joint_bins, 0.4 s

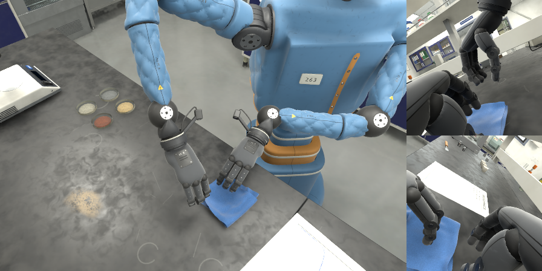R joints -8 125 -20 116 12 8 94, 476 -420 77, 6 8 -99, 91 41 9, 29, tips 16 24 124, 26 70 125, 6 70 125, -15 70 121. L joints 59 -23 -90 77 -15 -65 88, 425 -340 41, 35 -46 -81, -78 33 -53, 39, tips 15 -15 124, 26 -70 124, 6 -70 124, -15 -71 121. Torso joints 262. Camera 870 -415 738, -66 2 -75, 4 100 -1

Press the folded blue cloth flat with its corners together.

197 135 73 145 130 151 121 132 128 117 128 129 140 128 128 140 128 127 139 128 150 147 140 169 168 118 101 120 130 124 127 128 125 128 128 125 128 128 124 128 128
